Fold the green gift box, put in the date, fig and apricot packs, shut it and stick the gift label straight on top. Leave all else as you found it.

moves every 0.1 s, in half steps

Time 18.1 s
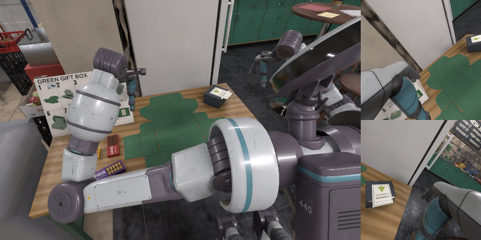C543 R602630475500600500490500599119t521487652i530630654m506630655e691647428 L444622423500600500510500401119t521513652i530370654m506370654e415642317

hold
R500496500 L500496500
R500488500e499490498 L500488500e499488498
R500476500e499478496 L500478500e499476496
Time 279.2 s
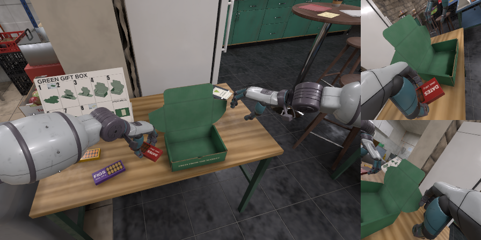C543 R563631409469591528433458561056t521519653i530596655m506596654e696573321 L463650373500600499451499413050t521478653i530408655m506407655e388556263

L586484485502462499500t501486498e511540512
L593488498502460499500t501488498i500508499e521538539
L594496511500460500500i500507499e531542561
L595500523501460502500t500489499m500504499e543544577
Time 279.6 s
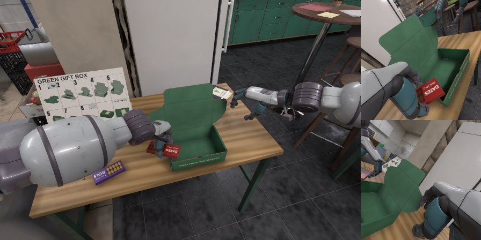C543 R563631409469591528433458561056t521519653i530596655m506596654e696573321 L482648373501600500478500402050t521478653i530408655m506407655e391564269

L596502532501460502500t500490499i499506499e554546591
L598500535500460500500e567546599
L600502537500460500500e578544604
L598500538501460502500i500506499e587540603
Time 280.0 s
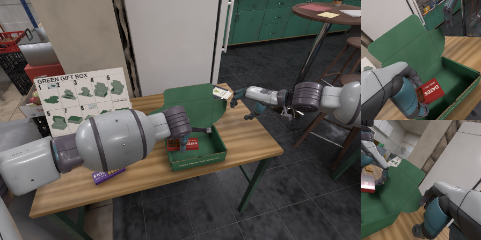C543 R563631409469591528433458561056t521519653i530596655m506596654e696573321 L501648380501600500507500400051t521479653i529408655m506407655e404574288

L588502534499464503500e587536593
L571500530499472503500e574526573
L539502515e545514542
L512502504501496502500e517504515
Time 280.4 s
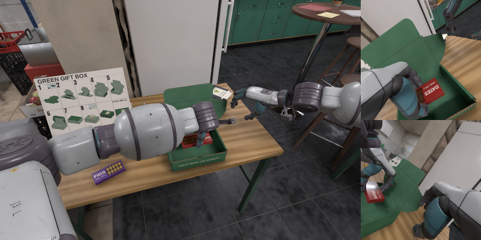C543 R564631409469591528433458561056t521519653i530596655m506596654e696573321 L513649385500600500523500403051t521479653i530408655m506407655e418579303

hold
L499500498500500500500
L499508503
L497528514
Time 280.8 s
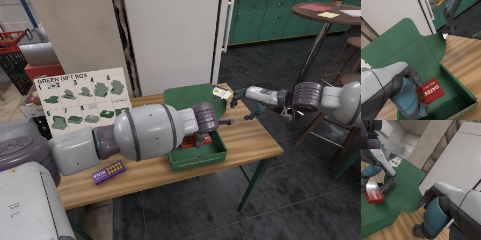C543 R563631409469591528433458561056t521519653i530596655m506596654e696573321 L513649385500600500523500403051t521479653i530408655m506407655e418579303

L496552519
L497572514e514532500
L497580507e515536497
L499578503e514536495
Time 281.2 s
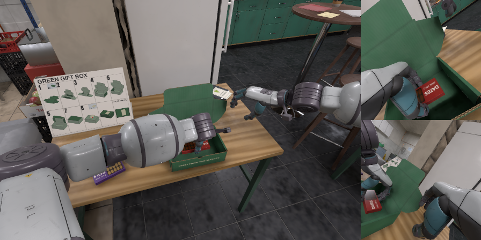C543 R563631409469591528433458561056t521519653i530596655m506596654e696573321 L512664388500600499523499403051t521479653i530408655m506407655e421585303

L500568500e514534495
L502550499e509524496
L499532498
hold
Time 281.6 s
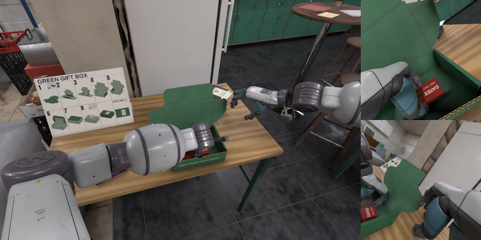C543 R563630409469591528433458561056t521519653i530596655m506596654e696573321 L513673388500600500523500403050t521479653i530408655m506408654e423591302

L499504498
Lt500487498i500507499
hold
Lt500492499i500505499m500503499
L499504498t500498500i500501500m500501500
Lt500501500i500499500m500499500
Lt500501500
Lt500501500i500499500m500499500
Lt500502500i500499500m500499500
Lt500505500i500496500m500496500
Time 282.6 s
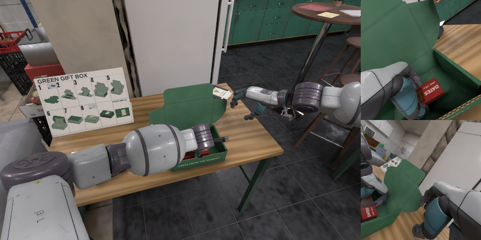C543 R563631409469591528433458561056t521519653i530596655m506596654e696573321 L513673388500600500523500403054t521480653i530406655m506406655e423591302

Lt500509500i500490500m500491500
Lt500512500i500486500m500488500
Lt500510500i500487500m500489500
Lt500507500i500492500m501492500
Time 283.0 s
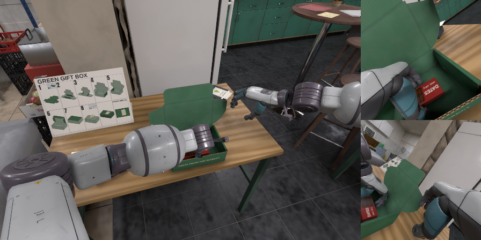C543 R563631409469591528433458561056t521519653i530596655m506596654e696573321 L513674388500600500523500403076t521491653i530393655m506395654e423591302

Lt500502500i500495500
L500502500t500497500i500500499m500499500
Lt501486500i500508500m500504500
L500492500t501476499i500515500m500508500
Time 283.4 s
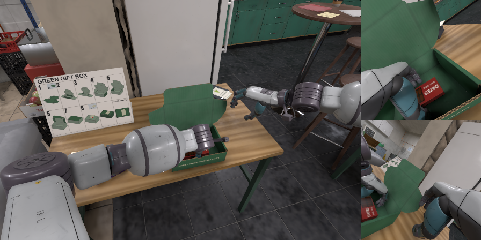C543 R563631409469591528433458561056t521519653i530596655m506596654e696573321 L513674388500600500523500403077t521490653i530392654m506393654e423591302

L500462500t502469496i500519499m500511499
L498428501500498500500t500507500i500498500m500499500e487464506
L500400500t499518501i500493500e485448510
L494400494t499519502e480448506
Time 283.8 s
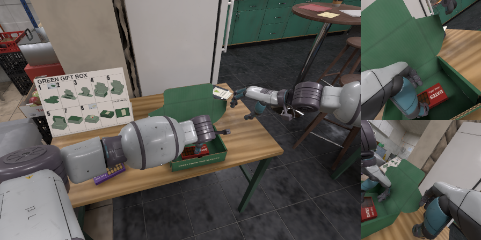C543 R563630409469591528433458561056t521519653i530596655m506596654e696573321 L512661388500600501524500403064t522482653i530399654m506397654e420585303

L471424489498498501500t500507500e468458488
L440452483498494501500e456468467
L412474477500490500500e441474445
L394486472499490498500e437478432
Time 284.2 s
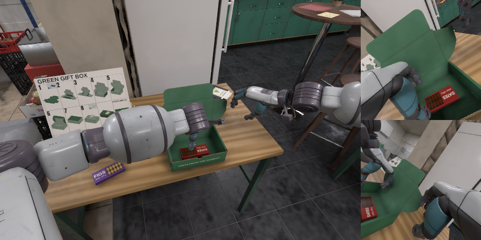C543 R563630409468591528433458561056t521519653i530596655m506596654e696573321 L502649385500600501527501404073t522489653i530396654m506396654e412578297

L389494469497490499500e437480424
L391492470500488500500t500499500e441478424
L392494472500488500500e446478423
L389498471498488501500e449480421
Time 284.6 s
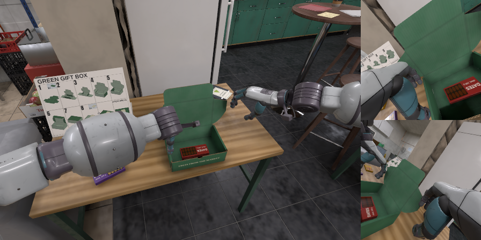C543 R563631409469591528433458561056t521519653i530596655m506596654e696573321 L479648378500600500535500406072t522488653i530396654m506396654e399574281

L386498474498488501500e453478420
L386506471500488500500e458480420
L389512471500488500500e463484421
L389516471500488500500e468486425
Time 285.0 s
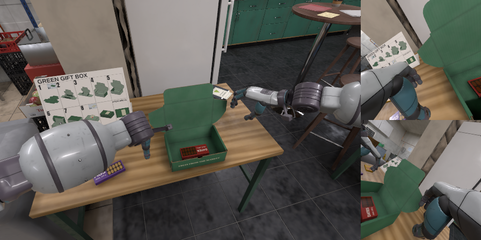C543 R563631409469591528433458561056t521519653i530596655m506596654e696573321 L456648372500600500543500410072t522488653i530396654m506396654e390570264

L391522470500488500500e474490426
L391532467500488500500e477488431
L393530471500488500500
L398530470500488500500
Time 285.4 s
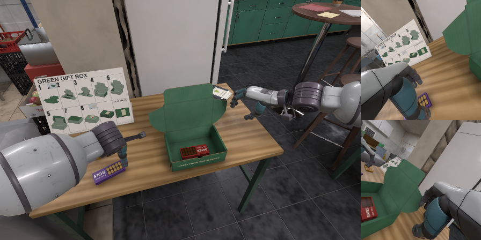C543 R563630409469591528433458561056t521519653i530596655m506596654e696573321 L434654366500600500550500414072t522488653i530396654m506396654e385567249

L410524474500490500500
L429516480500492500500
L462508490
hold
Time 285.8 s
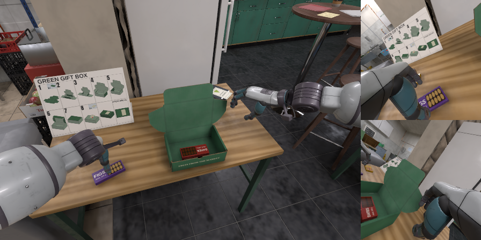C543 R563630409469591528433458561056t521519653i530596655m506596654e696573321 L419657362501600500555499416072t522488653i530396654m506396654e384566241

L500500500
hold
L499508498t500503500i500498500m500498500
L497532499
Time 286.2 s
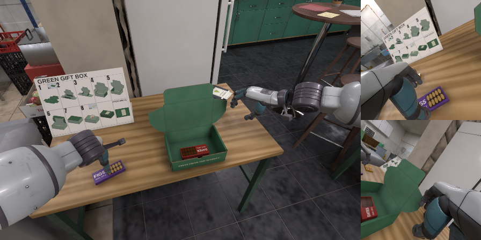C543 R563631409469591528433458561056t521519653i530596655m506596654e696573321 L419658362500600500555500416073t522488653i530395654m506395654e384566241

L497556499500498500500i500498500e506516515
L498562501
L499556503501498502500
L499550498
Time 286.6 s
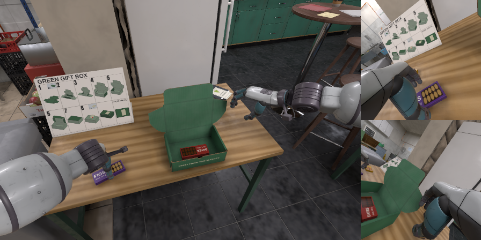C543 R563631409469591528433458561056t521519653i530596655m506596654e696573321 L418669362500600500556500417076t521491653i530394654m506394654e385570244

L501540497
L500522500
hold
hold
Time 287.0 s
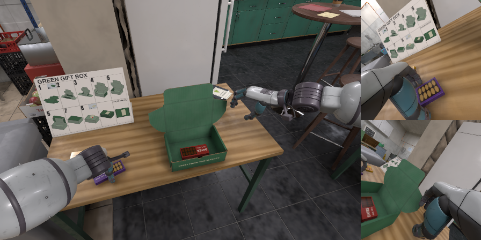C543 R563630409469591528433458561056t521519653i530596655m506596654e696573321 L418674362500600500556500417077t521491653i530394654m506394654e386573245

Lt500499500i500501500m500500501
Lt500495500i500505500m500504500
Lt500492500i500508500m500507500
Lt500489500i500510500m500510500
Lt500488500i500505500m500511500
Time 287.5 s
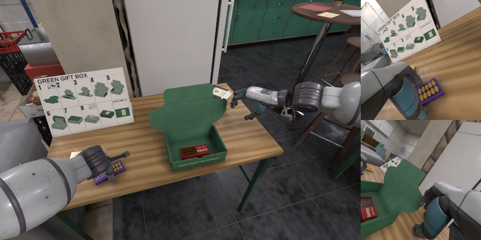C543 R563631409469591528433458561056t521519653i530596655m506596654e696573321 L418674362500600500556500417064t521486653i530401654m506401654e386573245

Lt500490500i500505500m500504500
L500502500t500497500i500505500m500504500
L500484500t500497500m500499500
L500460500t500496500
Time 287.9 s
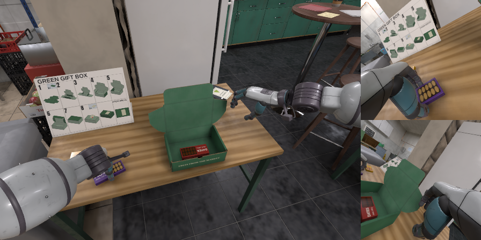C543 R563631409469591528433458561056t521519653i530596655m506596654e696573321 L419674362500600500556500417053t521480653i530407654m506406654e386572244

L511440505500502500500t501493499i500503500m500502500e494474494
L529438507500504500500t501483497i500511498m500507499e496476505
L557446512500506500500t502474494i500518496m500512498e502486521
L584460518500508500500t500504501i500497501m500500501e507500536
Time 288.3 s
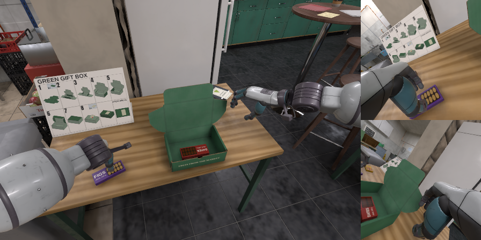C543 R563631408469591528433458561056t521519653i530596655m506596654e696573321 L424662363500600500554500416027t522463651i530419652m506413653e385568245

L599464525500510500500m500496501e513506552
L602468525498512501500t499516503e515508558
L601468524498512501500e517506561
L601466524500512500500
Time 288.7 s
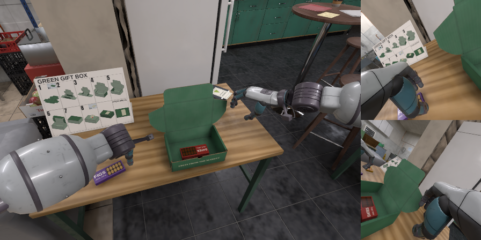C543 R563631409469591528433458561056t521519653i530596655m506596654e696573321 L445655368500600500548500412046t522475653i530409655m506409654e388570256

L599468522499510498500
L598474523499510498500
L599480525500512500500e531508571
L598486528500512500500e536506575
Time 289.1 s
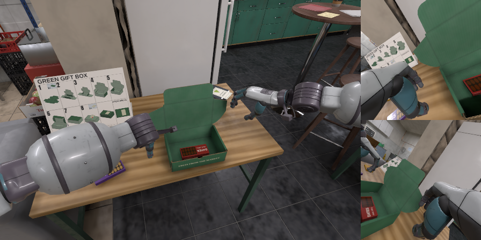C543 R563631409469591528433458561056t521519653i530596655m506596654e696573321 L465649373500600500541500409047t521476653i530409655m506409654e393572269

L598490528500512500500e540510574
L600494527500510500500e545516573
L603500524500510500500e550520575
L606504525500512500500e555520574
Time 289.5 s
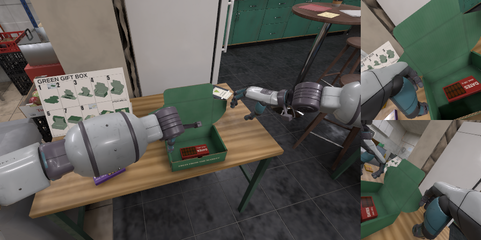C543 R563631409469591528433458561056t521519653i530596655m506596654e696573321 L486648378500600500534500406047t521476653i530409655m506409654e402575285

L606504528500512500500e556518573
L603500527500512500500e560516571
L593498524500510500500e556514561
R500498500 L578500519502508499500e548510550
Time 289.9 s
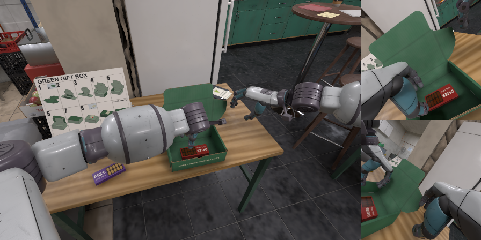C543 R563631409469591528433458561056t521519653i530596655m506596654e696573321 L507648384499600500526500403047t521476653i530409655m506409654e414578300

L549502512
L519502504
L503498501500502500500
L499500498
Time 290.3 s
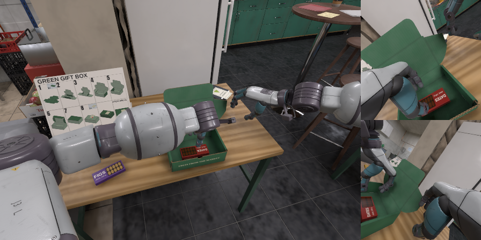C543 R563630409469591528433458561056t521519653i530596655m506596654e696573321 L513648385500600500524500403047t521476653i530409655m506409654e418579304

hold
hold
L478498496500496500500t500503500i500496500m500497500
L448494487500494500500t500507500i500493500m500493500
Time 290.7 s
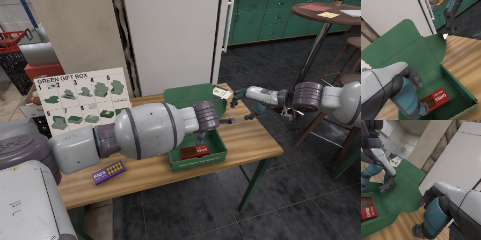C543 R564631409469591528433458561056t521519653i530596655m506596654e696573321 L512648385500600500524500403048t521476653i530408655m506408654e417579303

L415492478500492500500t500509500i500490500m500490500e446484445
L397490473499490498500t500510500i500491500m500490500e437478432
L389488471499488498500e434476424
L389490471500488500500e437478422
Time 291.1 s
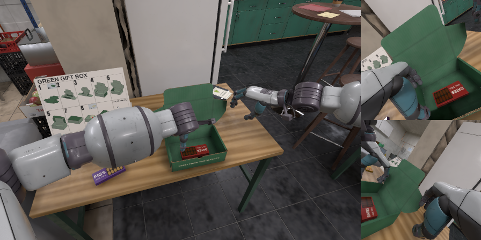C543 R563630409469591528433458561056t521519653i530596655m506596654e696573321 L492646380500600500531500405070t521487653i530397655m506396654e405575290

L390492473500488500500t500501500e442478421
L390494473500488500500e449478421
L390502473500486500500e453480420
L390510473500488500500e461486420
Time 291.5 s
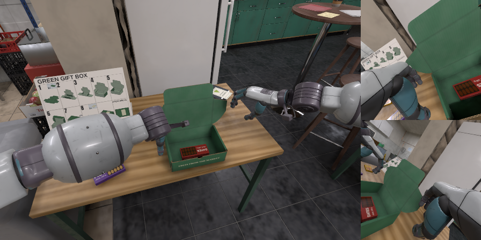C543 R563630409469591528433458561056t521519653i530596655m506596654e696573321 L470645374500600501539500408072t521488653i530396655m506396654e394571273

L390520473498488501500e465488423
L390524473498488501500e470488426
L391528475500488500500e473488429
L393528473500488500500e477488431
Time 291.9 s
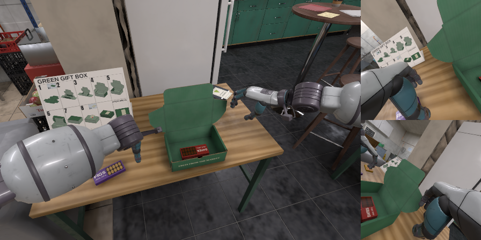C543 R563631409469591528433458561056t521519653i530596655m506596654e696573321 L447650369500600500546500411072t521488653i530396655m506396654e388568257

L394528472500488500500e480488434
L393528471500488500500e484492436
L402530472500488500500e486492444
L414522481501490502500
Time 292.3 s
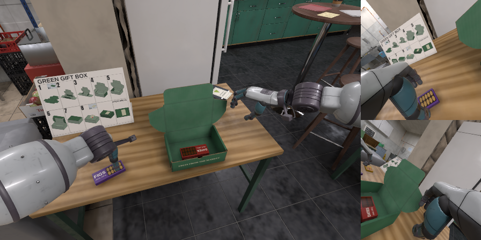C543 R563631409469591528433458561056t521519653i530596655m506596654e696573321 L426655363500600500554499416072t521488653i530396655m506396654e384566244

L446514488501494502500
L477506494
L497500499
hold
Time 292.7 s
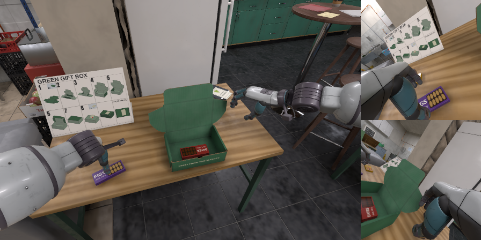C543 R563631409469591528433458561056t521519653i530596655m506596654e696573321 L419657361500600500556500417072t521488653i530396655m506396654e384566241

hold
hold
L500526500500498500500
L500552500
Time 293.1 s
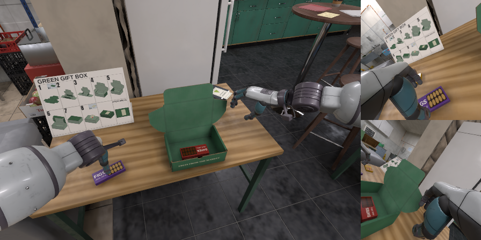C543 R563630409469591529433458561056t521519653i530596655m506596654e696573321 L419659361500600500556500417072t521488653i530396655m506395654e384566241

L500566500
L498558501500498500500
L498550501e506514515
L500542500
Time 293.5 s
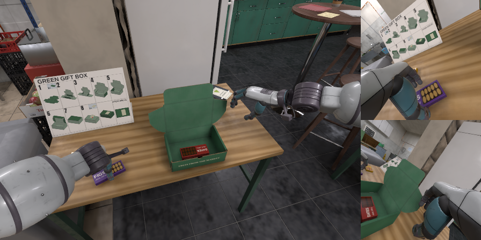C543 R563631409469591528433458561056t521519653i530596655m506596654e696573321 L418671361500600500557500418072t521488653i530396655m506396654e385571244

L501524502
hold
hold
hold
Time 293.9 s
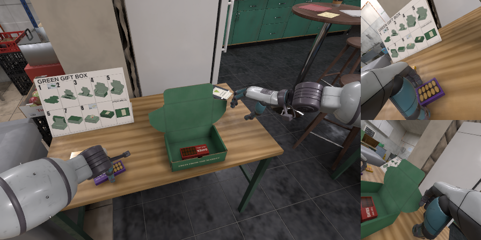C543 R563631409469591528433458561056t521519653i530596655m506596654e696573321 L419674362500600500557500418072t521488653i530396655m506396654e386572245

Lt500496500i500503500m500503500
Lt500493500i500506500m500507500
Lt500490500i500510500m500510500
Lt500489500i500511500m500511500
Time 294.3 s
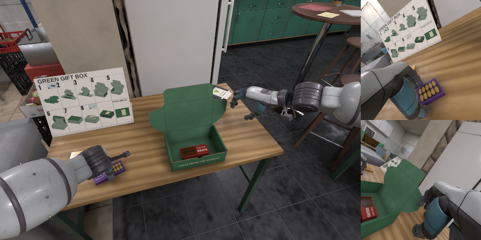C543 R563631409469591528433458561056t521519653i530596655m506596654e696573321 L419674362500600500557500418057t521481653i530403655m506404654e386572245

L500502500t500490500i500512500m500511500
Lt500499500i500503500m500501500
Lt501488497i500507498m500503498
L500504500t502476495i500513497m500506498
Lt502473494i500516496m500508497
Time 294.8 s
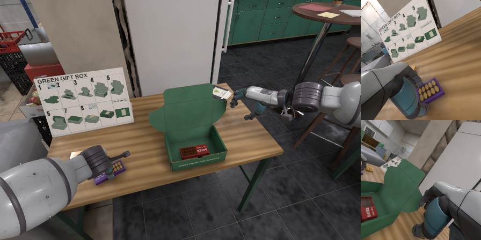C543 R563631409469591528433458561056t521519653i530596655m506596654e696573321 L418674362500600500557500418049t522477653i530408654m506407654e386572245

Lt502472494i500519496m500512497
hold
Lm500511498
hold
L502488499
L502464499
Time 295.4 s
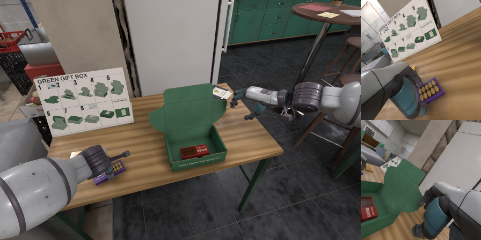C543 R563631409469591528433458561056t521519653i530596655m506596654e696573321 L419673361500600500557500418049t522477653i530408654m506407654e386572245

L511442505500502500500
L527438508500504500500
L552446513500506500500
L576454519500508500500e506494534
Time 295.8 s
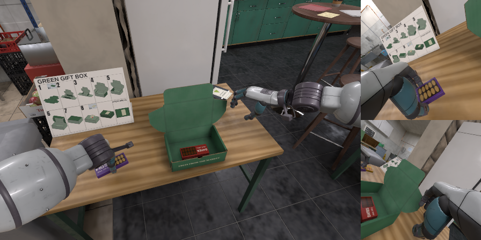C543 R563630409469591528433458561056t521519653i530596655m506596654e696573321 L426661363500600501555501416049t522477653i530408654m506407654e385569245

L593462524500510500500e510498551
L599466525497512499500
L599468525497512499500
L599466525500512500500
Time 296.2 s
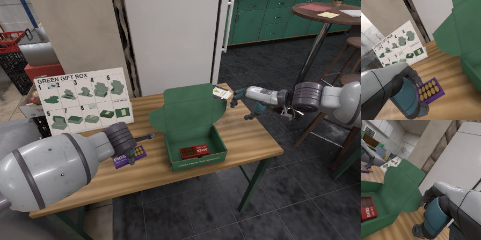C543 R563630409469591528433458561056t521519653i530596655m506596654e696573321 L446654369500600500548500412049t522477653i530408654m506408654e388570256

L601470524500512500500e524506564
L599474522500512500500e526504567
L599476525500512500500e530506569
L603486524499512498500e535512573
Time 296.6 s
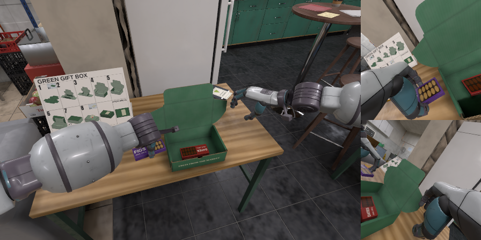C543 R563631409469591528433458561056t521519653i530596655m506596654e696573321 L466649373500600500540500408049t522477653i530408654m506408654e393572269

L604486529499512498500e542514576
L604494526500512500500t501472494e546516575
L603500524500510500500e549518573
L603504524500512500500e552520573
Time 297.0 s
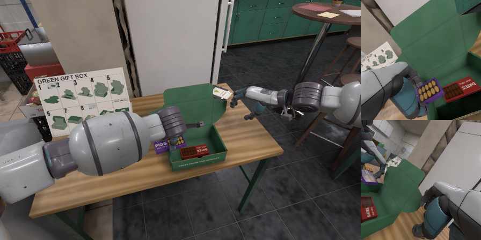C543 R563631409469591528433458561056t521519653i530596655m506596654e696573321 L488648379500600500533500406049t521477653i530408654m506407654e402575284

L602502525500512500500e555518571
L602502525502512499500e559518569
L596498524502510499500e557512563
L584502521500508500500e553512553
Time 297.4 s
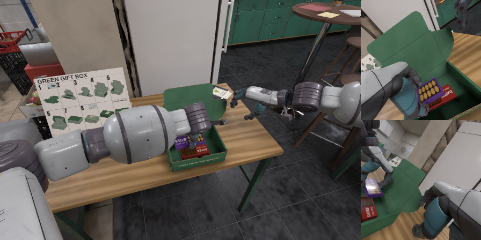C543 R563631409469591528433458561056t521519653i530596655m506596654e696573321 L508649384500600500525500403049t521477653i530408654m506407654e414578299

L557498517500506500500e537508537
L527498508e518504517
hold
hold
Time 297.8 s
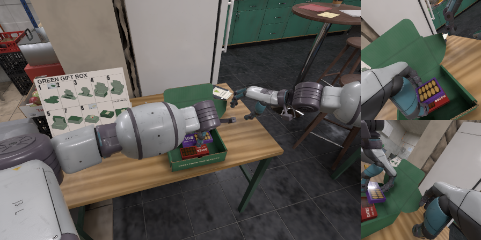C543 R563630409469591529433458561056t521519653i530596655m506596654e696573321 L513648386500600500524500403049t521477653i530408654m506407654e419579304

hold
hold
L497520507
L493540512
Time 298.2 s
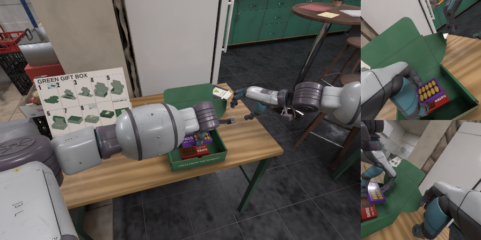C543 R563630409469591528433458561056t521519653i530596655m506596654e696573321 L513651386500600500524500403049t521477653i530408654m506407654e419580304

L493560507e507526496
L494564506e508528494
L497566502e508530494
L498558501e508528494
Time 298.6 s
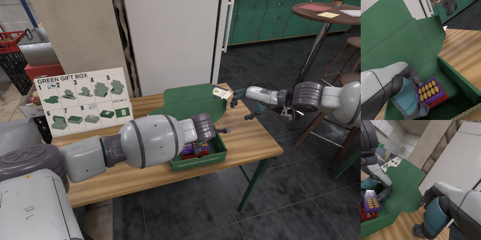C543 R563631409469591528433458561056t521519653i530596655m506596654e696573321 L512664388500600499524499403049t521477653i530408654m506407654e421586303

L500542500e507520496
L502528499e505514497
L502512499e502506499
L501506497
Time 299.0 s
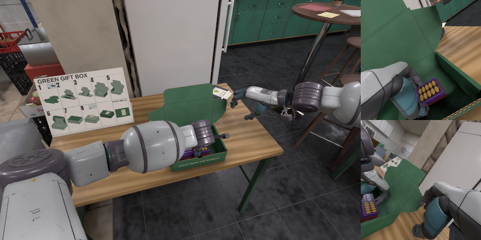C543 R563631409469591528433458561056t521519653i530596655m506596654e696573321 L512669388500600500523500403049t521477653i530408654m506407654e422589302

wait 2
Lt501479496i499513498m501509498
Lt500493499i500505499m500503499
Lt500501500i500499500m499500500
Lm500499500
Li500499500m500499500
Lt500500499i500499500m500499500
Lt500502500i500497500m500497500
Lt500506500i500493500m500493500
